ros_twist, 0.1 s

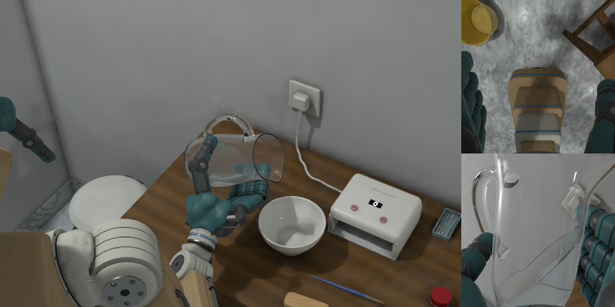R 529 -499 191, 79 -52 32, -13 -65 -75, 104, tips 0 -69 180, 43 61 183, 14 61 183, -14 61 183, -43 61 183. L 620 -9 229, -1 0 -100, 0 -100 0, 156, tips 0 97 180, 43 -93 183, 14 -93 183, -14 -93 183, -43 -93 183. Camera -649 -286 1388, 70 -13 -70, -22 -98 -4

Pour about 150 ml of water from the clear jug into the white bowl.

right_twist: {linear: {x: -0.016, y: 0.001, z: -0.002}, angular: {x: 0.06, y: -0.09, z: -0.07}}
right_gripper: {position: 0.089}
right_thumb: {thumb_x: 0.000, thumb_y: 0.000, thumb_z: 0.000}
right_index: {index_x: 0.000, index_y: 0.000, index_z: 0.000}
right_middle: {middle_x: 0.000, middle_y: 0.000, middle_z: 0.000}
right_ring: {ring_x: 0.000, ring_y: 0.000, ring_z: 0.000}
right_little: {little_x: 0.000, little_y: 0.000, little_z: 0.000}
left_twist: {linear: {x: 0.000, y: 0.000, z: 0.000}, angular: {x: 0.00, y: 0.00, z: 0.00}}
left_gripper: {position: 0.156}
left_thumb: {thumb_x: 0.000, thumb_y: 0.000, thumb_z: 0.000}
left_index: {index_x: 0.000, index_y: 0.000, index_z: 0.000}
left_middle: {middle_x: 0.000, middle_y: 0.000, middle_z: 0.000}
left_ring: {ring_x: 0.000, ring_y: 0.000, ring_z: 0.000}
left_little: {little_x: 0.000, little_y: 0.000, little_z: 0.000}
